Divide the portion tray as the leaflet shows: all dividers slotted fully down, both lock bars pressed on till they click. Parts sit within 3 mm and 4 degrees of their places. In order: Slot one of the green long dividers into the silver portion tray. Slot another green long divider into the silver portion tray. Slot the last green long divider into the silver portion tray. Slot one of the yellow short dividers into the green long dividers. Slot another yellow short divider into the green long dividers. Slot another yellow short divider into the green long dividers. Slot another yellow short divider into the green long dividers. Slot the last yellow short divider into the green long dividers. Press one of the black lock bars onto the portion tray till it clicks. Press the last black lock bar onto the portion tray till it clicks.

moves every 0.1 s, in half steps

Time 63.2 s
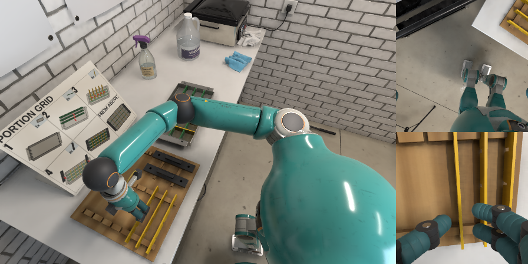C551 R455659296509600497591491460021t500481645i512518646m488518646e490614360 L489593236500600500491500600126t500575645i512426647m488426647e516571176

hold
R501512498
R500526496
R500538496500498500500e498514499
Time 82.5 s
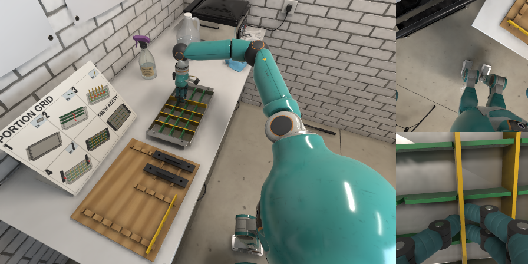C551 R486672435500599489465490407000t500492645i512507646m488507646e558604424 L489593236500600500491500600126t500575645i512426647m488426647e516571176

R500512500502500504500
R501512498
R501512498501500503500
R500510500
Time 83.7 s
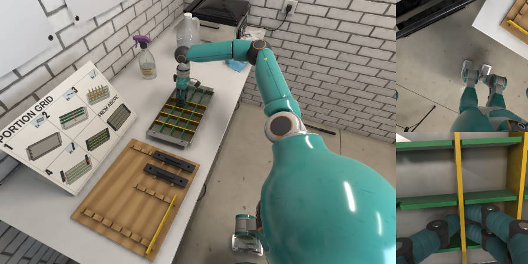C551 R486675435498600491466490407002t500490645i512509647m488509647e559603424 L489593236500600500491500600126t500575645i512426647m488426647e516571176

R499464486500498500500t500495500i500506500m500505500
R496446463500492500500t500491500i500509500m500508500
R494442436500486500500t500492500i500507500m500507500
R488446407500478500500t500496499
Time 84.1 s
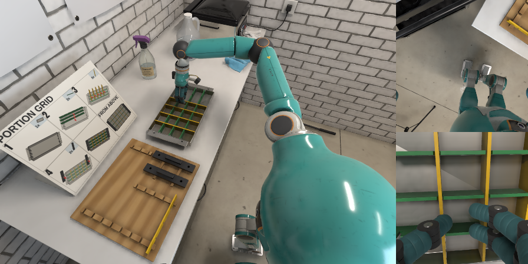C551 R485665427498600491471490405018t500481645i512516647m488516647e561601424 L489593236500600500491500600126t500575645i512426647m488426647e516571176

R486454390500472500500t500499500
R486464378498468499500t500502500
R488476375498466499500e464504495
R487484372498462499500
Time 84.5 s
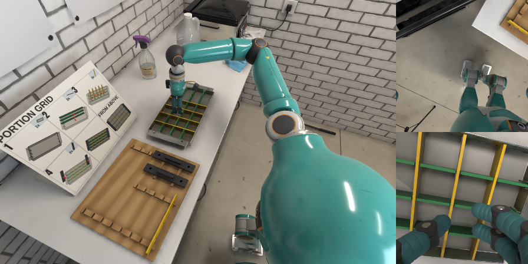C551 R483657401500600491494491401020t500480645i512518647m488518647e555601423 L489593236500600500491500600126t500575645i512426647m488426647e516571176

R487486369500460500500
R487492369500458500500
R486496374498458499500
R486498371497456501500
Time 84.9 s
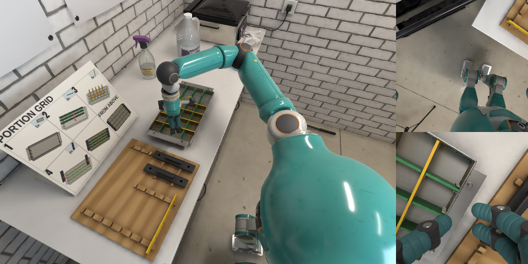C551 R480654372503600492525491404020t500481645i512518647m488518647e539605419 L489593236500600500491500600126t500575645i512426647m488426647e516571177

R486496371497456501500e405514456
R486496371500456500500
R488496370500456500500
R488496370498458499500
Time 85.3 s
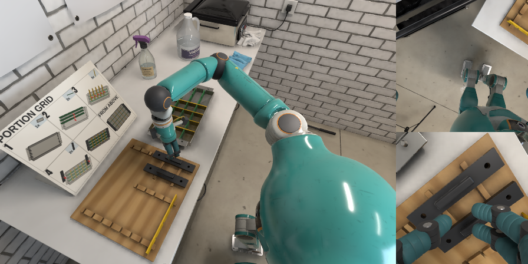C551 R478654344506600493556491417020t500481645i512518647m488518647e518609407 L489593236500600500491501600126t500575645i512426647m488426647e516571177

R488498370497458501500e410506412
R487500372499460502500e418502403
R487500372499462502500e426500396
R487506372500464500500
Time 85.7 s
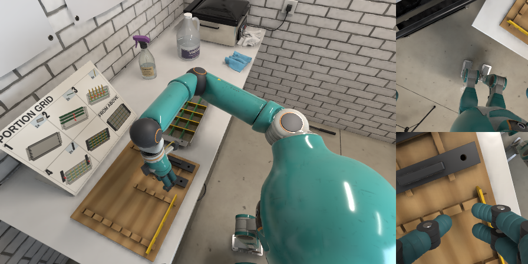C551 R475653315508600495578491439020t500481645i512518647m488518647e499610386 L489593236500600500491501600126t500575645i512426647m488426647e516571176

R488508382500468500500
R490514399497472501500
R491518420497476501500
R495524446499484502500
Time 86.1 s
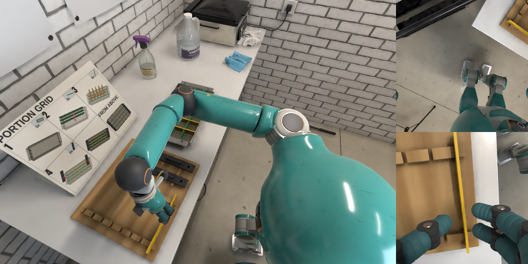C551 R473656293509600497590490457020t500481645i512518647m488518647e491612365 L489593236500600500491500600126t500575645i512426647m488426647e516571177

R495524469499494502500
R498516487
R499506497
hold
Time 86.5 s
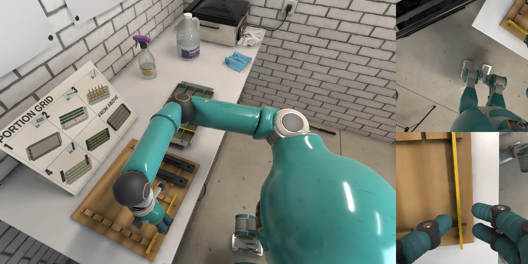C551 R473660288509600497591491460020t500481645i512518647m488518647e490614361 L489593236500600500491500600126t500575645i512426647m488426647e516571177

hold
R500510500
R499524497
R499538497500498500500e500514500
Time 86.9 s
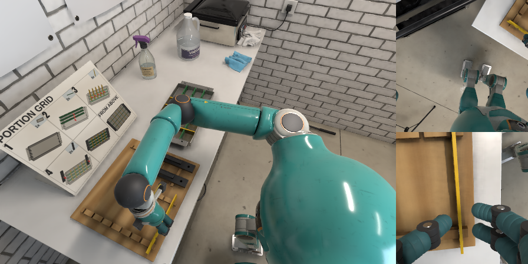C551 R472663288509600496591491460020t500481645i512518647m488518647e490615361 L489593236500600500491500600126t500575645i512426647m488426647e516571177

R499544497
R501542498
R500534500
R499524502
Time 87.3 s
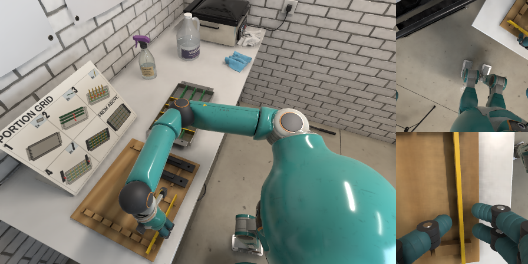C551 R472672288509600497591491460020t500481645i512518647m488518647e490619361 L489593236500600500491500600126t500575645i512426647m488426647e516571176

R500518500
R500510500
hold
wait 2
Rt500505500i500495500m500495500
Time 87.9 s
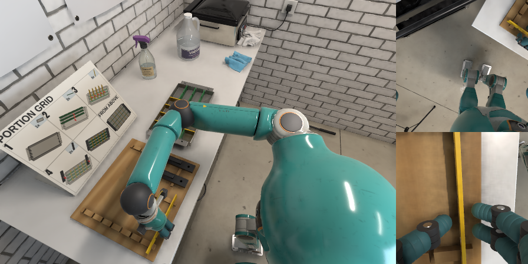C551 R472673288508600497591491461020t500481645i512518647m488518647e490621361 L489593236500600500491500600126t500575645i512426647m488426647e516571176

hold
Rt500505500i500495500m500495500
Rt500505500i500495500m500495500
Rt500505500i500495500m500495500
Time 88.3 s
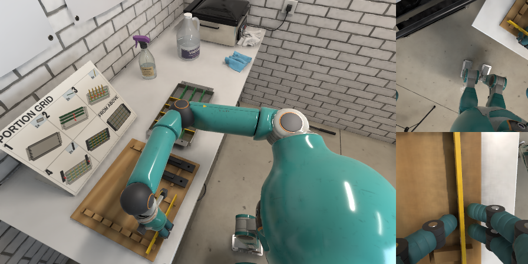C551 R472673288508600497591491460008t500487645i512512647m488512647e490621361 L489593236500600500491500600126t500575645i512426647m488426647e516571176

Rt500505500i500495500m500495500
Rt500505500i500495500m500495500
Rt500501500i500497500m500497500
Rt500511495i500492496m500491496
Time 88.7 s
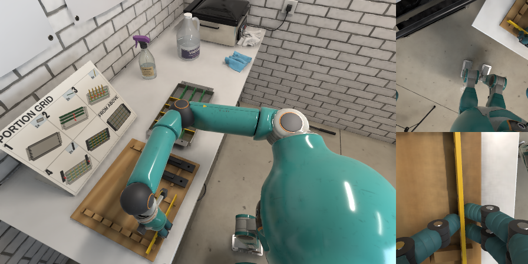C551 R472673288508600497591491460001t500490646i512509647m488508647e490621361 L489593236500600500491500600126t500575645i512426647m488426647e516571176

Rt500521487i500484491m500483491
Rt500529481i500478487m500478487
Rt500527482
R500494500t500527483i500478488m500478488
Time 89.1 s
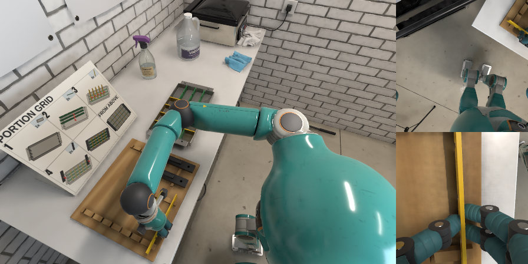C551 R472673288508600497591491460000t500493644i512507646m488507646e490621361 L489593236500600500491500600126t500575645i512426647m488426647e516571176

R500482500
R500468500
R500454500
R500452500
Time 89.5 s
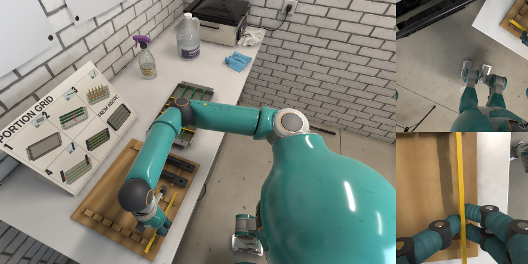C551 R472667288508600496591491460000t500493644i512507646m488507646e490617361 L489593236500600500491500600126t500575645i512426647m488426647e516571176

R500462500
R500476500
hold
hold
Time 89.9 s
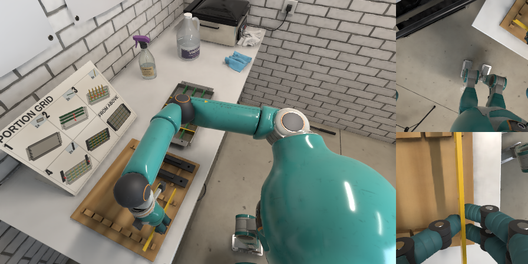C551 R472661288508600497591491460000t500493644i512507646m488507646e490615361 L489593236500600500491500600126t500575645i512426647m488426647e516571176

hold
R503490515
R504480537e509484536
R506478564500508500500
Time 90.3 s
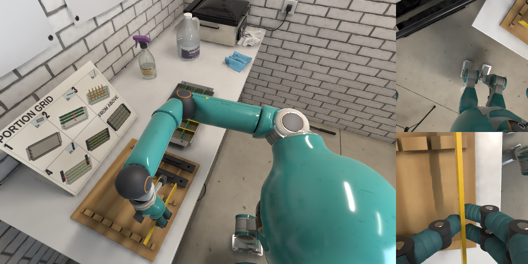C551 R473659293508600496591491460000t500493644i512507646m488507646e490613364 L489593236500600500491500600126t500575645i512426647m488426647e516571176

R510480589501514498500
R513484612501522498500
R517488626501528498500e557488612
R517490633501532498500
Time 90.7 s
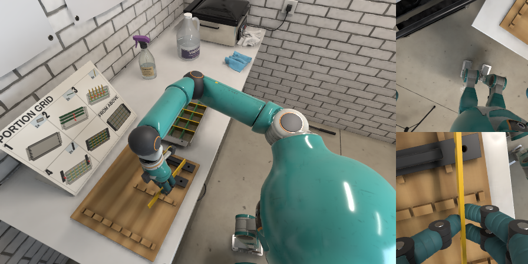C551 R476655319508600495582491444000t500493644i512507646m488507646e499611386 L489593236500600500491500600126t500575645i512426647m488426647e516571176

R516492635502534497500
R516494635502538497500
R515496636504540498500
R516496635504540498500e596480573
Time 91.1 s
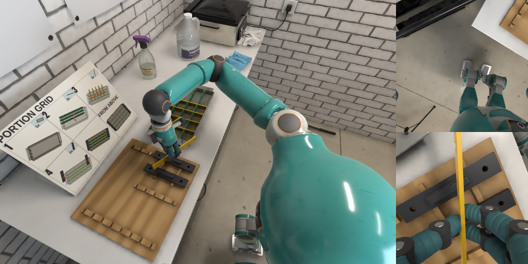C551 R479654348508600494562490422000t500493644i512507646m488507646e518610407 L489593236500600500491500600126t500575645i512426647m488426647e516571176

R516496635502542497500
R516496635501544498500
R516498635501544498500
R516502635502544497500
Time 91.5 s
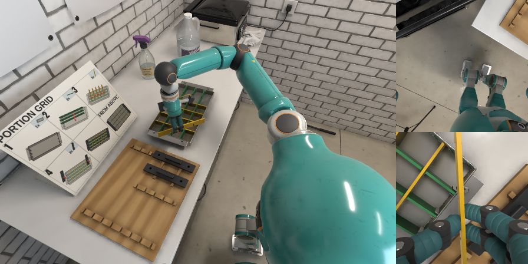C551 R482654378507599492533490406000t500493644i512507646m488507646e540605420 L489593236500600500491500600126t500575645i512426647m488426647e516571176

R516506635502544497500
R517506633501542498500
R518506636501542498500
R518508636501540498500
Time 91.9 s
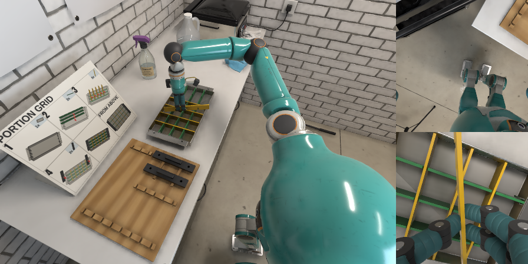C551 R486655408506599489501489401000t500493644i512507646m488507646e555601423 L489593236500600500491500600126t500575645i512426647m488426647e516571176

R519510634501538498500
R518514631501536498500
R516518623501532498500
R514522603501528498500
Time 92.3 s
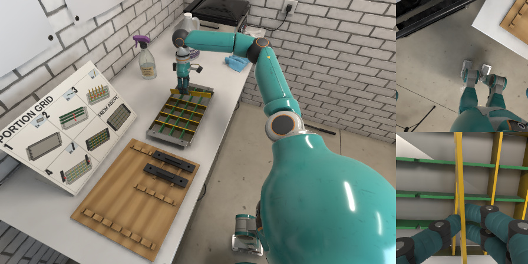C551 R489658436504599487475489404000t500493644i512507646m488507646e559601424 L489593236500600500491500600126t500575645i512426647m488426647e516571176

R509524580501524498500
R505528554503516499500
R504528533
R501518514
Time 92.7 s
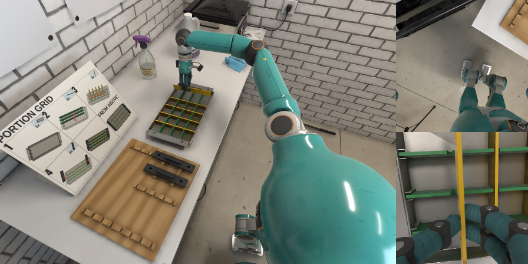C551 R490664447504599488466490407000t500493644i512507646m488507646e557604424 L489593236500600500491500600126t500575645i512426647m488426647e516571176

R501506503500500500500
hold
hold
R500500500
R501504503
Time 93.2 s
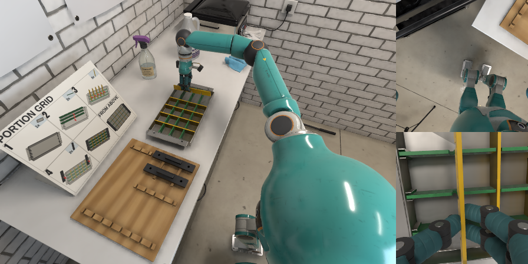C551 R490664447504599488466490407000t500493644i512507646m488507646e557604424 L489593236500600500491500600126t500575645i512426647m488426647e516571176

R503506506
R504508505498500499500
R502510501
R500512500
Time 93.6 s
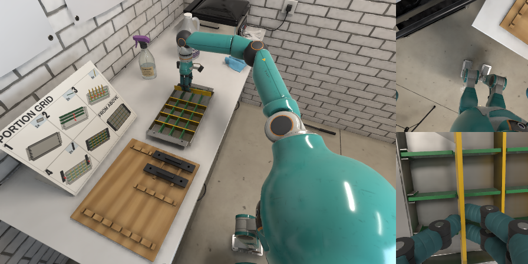C551 R491666447504599487466489407000t500493644i512507646m488507646e557604424 L489593236500600500491500600126t500575645i512426647m488426647e516571176

R500512500
R500512500
R499510502
R496510502
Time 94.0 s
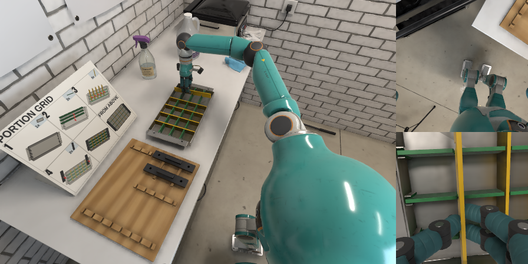C551 R491668448504599487466489407000t500493644i512507646m488507646e556605424 L489593236500600500491500600126t500575645i512426647m488426647e516571176

R495508501
R496508500
R497510501501500503500t500526484m500477487
R500512500501500505500
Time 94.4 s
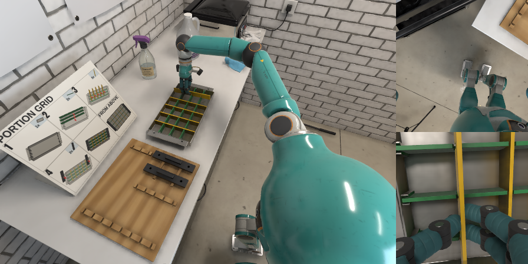C551 R490671448504599487466489407000t500493644i512507646m488507646e556606424 L489593236500600500491500600126t500575645i512426647m488426647e516571176

R500510500501500505500
R500512500502500504500
R500510500502500504500
R501510498501500505500
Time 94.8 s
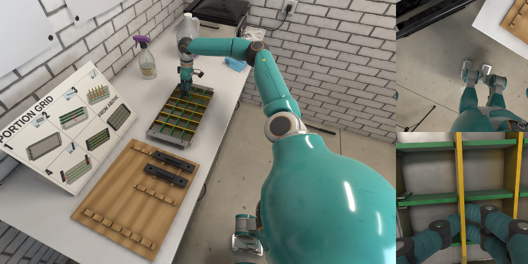C551 R490673448500599489466489406000t500493644i512507646m488507646e558604424 L489593236500600500491500600126t500575645i512426647m488426647e516571176

R501512498
R501512498
R500510500
R500506500
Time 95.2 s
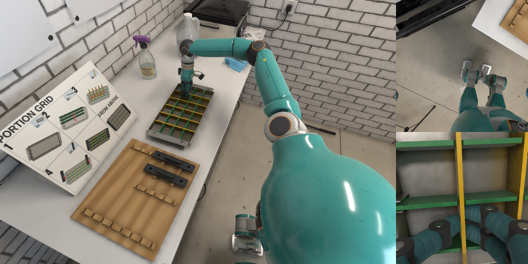C551 R491675448498599489467489406000t500493644i512507646m488507646e559604424 L489593236500600500491500600126t500575645i512426647m488426647e516571176

hold
R500506500
hold
Rt500521488i500482491m500481490
Rt500508496i500493497m500493497
R500504500t500499500i500501500m500501500
R500502500t500498500i500502500m500502500
R500498500t500497500i500503500m500503500
R499482497t500497500i500504500m500504500
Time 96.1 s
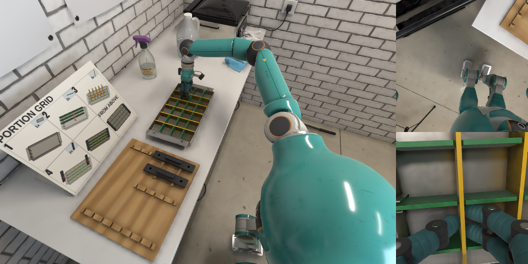C551 R491675447499599489467489406003t500489645i512510646m488510646e559604424 L489593236500600500491500600126t500575645i512426647m488426647e516571176

R501462491t500488500i500511500m500511500
R500446472502502501500t500481500i500519500m500519500
R494436450
R493440422503502499500t500490500m500511500
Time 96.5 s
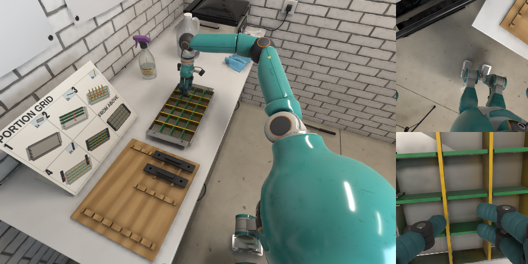C551 R490664441498599490466490407035t500473645i512525646m488525646e562600424 L489593236500600500491500600126t500575645i512426647m488426647e516571176

R489450396
R488462382504502498500
R488474379
R487482376501502498500
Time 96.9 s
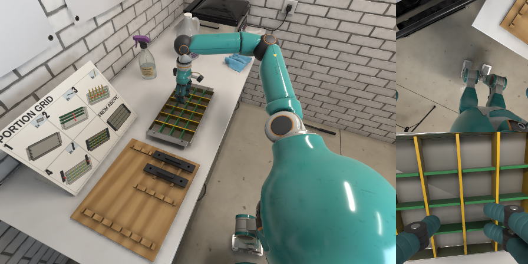C551 R488655417499600493464493407043t500469645i512530646m488530646e564598423 L489593236500600500491500600126t500575645i512426647m488426647e516571176

R488488375501502498500
R488490375503504499500
R486490371504504498500e435524496
R486494374
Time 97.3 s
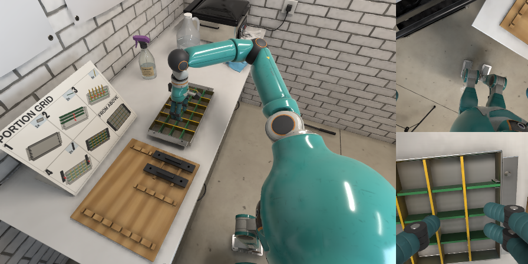C551 R486653389500600496462496407044t500469645i512530646m488530646e553602423 L489593236500600500491500600126t500575645i512426647m488426647e516571176

R487498372503502499500
R489504377503502499500
R488510382501502498500
R491518402501504498500
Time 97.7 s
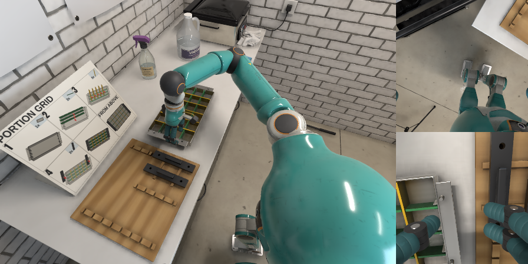C551 R483653362500600499461499408044t500469645i512530646m488530646e533609417 L489593236500600500491500600126t500575645i512426647m488426647e516571176

R494526420501502498500
R495532449e459516476
R497532470500500500500e479510488
R498520487
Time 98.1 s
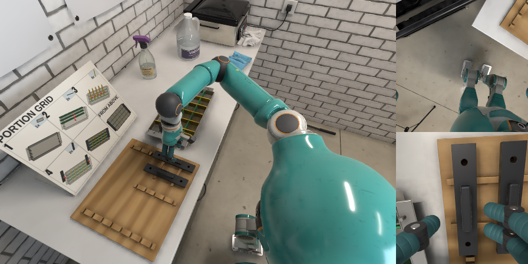C551 R482659350501600500460500408044t500469645i512530646m488530646e523613411 L489593236500600500491500600126t500575645i512426647m488426647e516571176

hold
R500502500
hold
hold
R500510500
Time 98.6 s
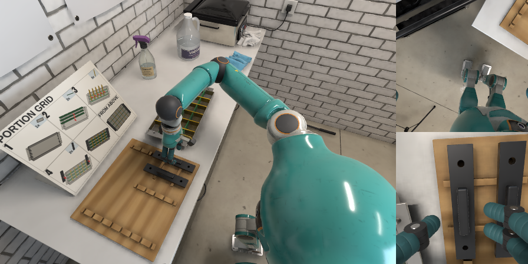C551 R482660349501600499460500408044t500469645i512530646m488530646e522613411 L489593236500600500491500600126t500575645i512426647m488426647e516571176

R500522500
R498536499
R497544498
R497542501
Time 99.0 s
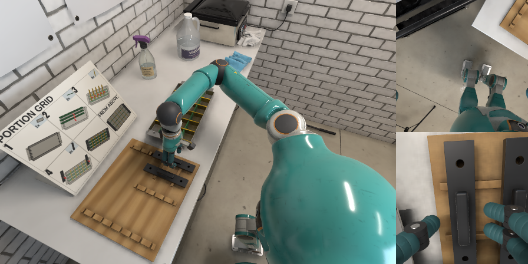C551 R482668349501600500460500408044t500469645i512530646m488530646e522617411 L489593236500600500491500600126t500575645i512426647m488426647e516571176

R499536502
R500526500
R500518500
R500510500
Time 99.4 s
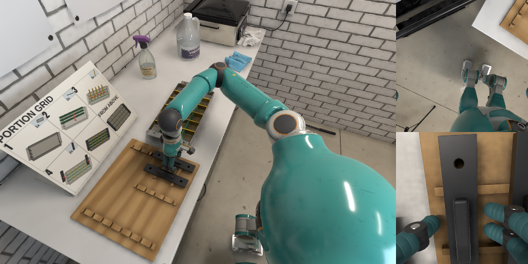C551 R481674349501600499460500408044t500469645i512530646m488530646e522619412 L489593236500600500491500600126t500575645i512426647m488426647e516571176

hold
R500500500
hold
Rt500503500i500497500m500497500
Rt500504500i500495500m500495500
Rt500504500
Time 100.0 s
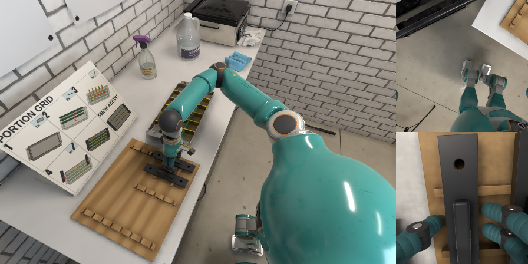C551 R481674349501600499460500408038t500472645i512527646m488527646e522620412 L489593236500600500491500600126t500575645i512426647m488426647e516571176

Rt500504500i500495500m500495500
Rt500504500i500495500m500495500
Rt500504500m500495500
Rt500504500i500495500m500495500
Rt500503499i500497499m500497499
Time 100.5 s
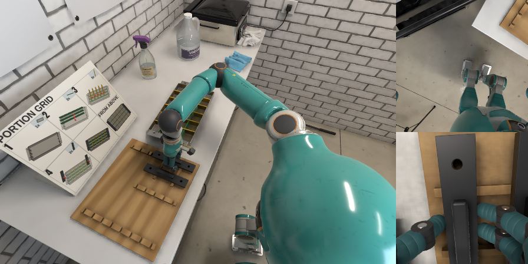C551 R481674349501600499460500408029t500476645i512522647m488522647e522620412 L489593236500600500491500600126t500575645i512426647m488426647e516571176

Rt500515495i500489496m500489496
Rt500526488i500481492m500480492
Rt500529486i500478491m500478491
R500490500t500529486i500477491m500477491
